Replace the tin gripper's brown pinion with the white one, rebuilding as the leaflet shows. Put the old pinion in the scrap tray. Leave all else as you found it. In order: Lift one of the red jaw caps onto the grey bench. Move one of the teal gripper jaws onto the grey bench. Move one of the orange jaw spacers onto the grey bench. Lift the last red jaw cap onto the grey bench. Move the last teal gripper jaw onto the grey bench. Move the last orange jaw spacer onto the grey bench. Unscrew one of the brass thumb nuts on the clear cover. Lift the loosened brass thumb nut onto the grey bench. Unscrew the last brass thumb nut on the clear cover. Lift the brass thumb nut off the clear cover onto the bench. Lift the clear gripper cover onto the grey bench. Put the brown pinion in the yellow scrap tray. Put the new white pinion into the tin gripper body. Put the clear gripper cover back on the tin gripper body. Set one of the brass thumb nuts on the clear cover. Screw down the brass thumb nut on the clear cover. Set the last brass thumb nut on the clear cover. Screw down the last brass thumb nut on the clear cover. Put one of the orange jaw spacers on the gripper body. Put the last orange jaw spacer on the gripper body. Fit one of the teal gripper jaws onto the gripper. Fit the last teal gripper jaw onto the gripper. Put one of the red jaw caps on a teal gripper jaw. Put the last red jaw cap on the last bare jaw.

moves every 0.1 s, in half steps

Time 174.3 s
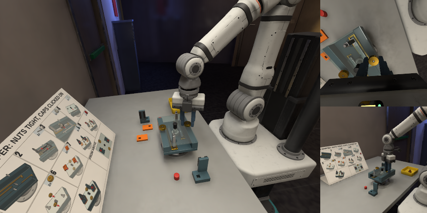C530 R523593366500600500593500462027e598486391

R500500500501620498500
R500500500501618498500
R500500500501618498500
R500500500501620498500
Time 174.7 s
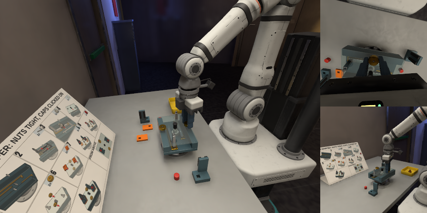C530 R523593366500600500530500404027e598486391

R500500500500620500500
R500500500500620500500
R500500500501620498500
R500500500502618499500
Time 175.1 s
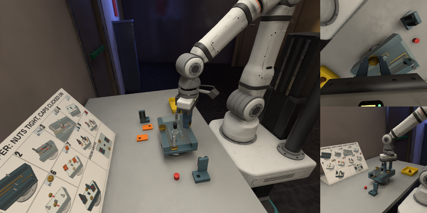C530 R523593366500600500444500417027e598486391

R500500500502618499500
R500500500502620501500
R500500500502620501500
R500500500500618500500
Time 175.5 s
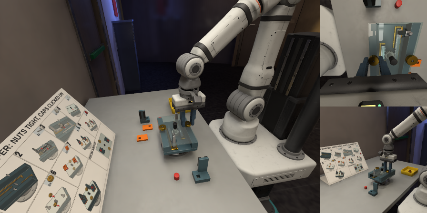C530 R523593367500600500401500490027e598486391

R500500500500620500500
R500500500501620498500
R500500500501620498500
R500500500500612500500
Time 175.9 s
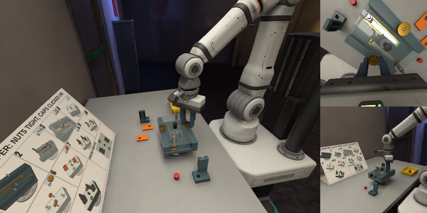C530 R523593366500600500428500569027e598486391

R500500500500574500500
R500500500500530500500
hold
hold
R500500500500502500515
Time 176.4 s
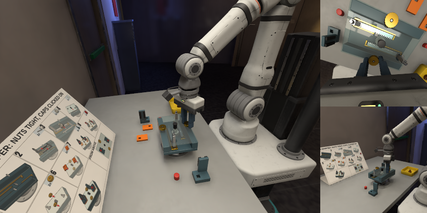C530 R523593366500600500445500583026e598486391

R500500500500500500512
R500500500500500500500
hold
hold
hold
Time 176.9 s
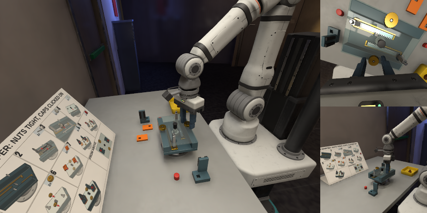C530 R523593366500600500445500584038e598486391

R498470501
R493440504500498500524
R472432519500492500500
R444444536500486500500
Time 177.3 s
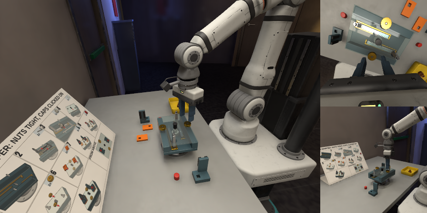C530 R521584368500600500443500582039e602487392

R421468550500474500500
R410490557500462500500
R407506560502450501500
R405518560502444501500
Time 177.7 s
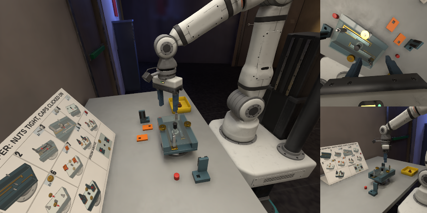C530 R503580380500600500424501564062e588486388

R410530559500440500500
R415546556499436502500
R428566547501438502500
R441584537501440502500
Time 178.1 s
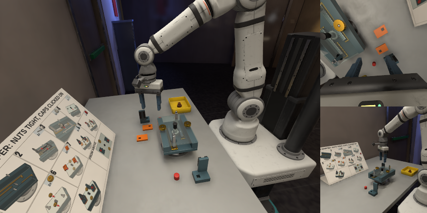C530 R486589392501600500403501525062e567488388

R459598525499446502500
R475604515499454502500
R488590507501468502500
R495570503502480501500
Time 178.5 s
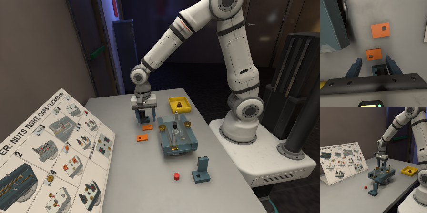C530 R479609396500600500400500491062e551493390

R500538500500490500500
hold
hold
hold
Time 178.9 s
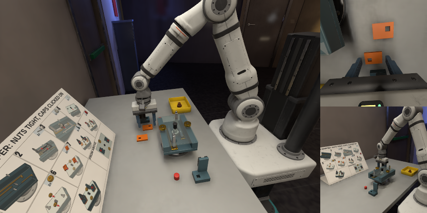C530 R479614396500600500401500487062e548494391

R502508501
R502514501
R502516501
R500512500
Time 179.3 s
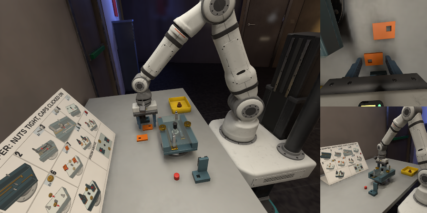C530 R479617396500600500401500487062e546495391

R500506500
hold
R500500500500498500460
R500500500500498500460
